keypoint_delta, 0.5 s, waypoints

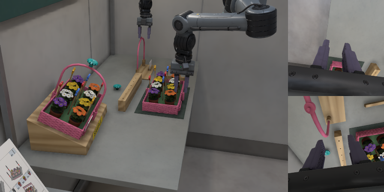R 16 555 2053, -2 99 -15, 98 -1 -21, 50. L 172 552 1224, 0 100 0, -98 0 21, 30. Base. Camera 834, 1 43 90, 100 -3 0

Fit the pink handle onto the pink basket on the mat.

R484493573496499494496500494 L500500500 B500500500
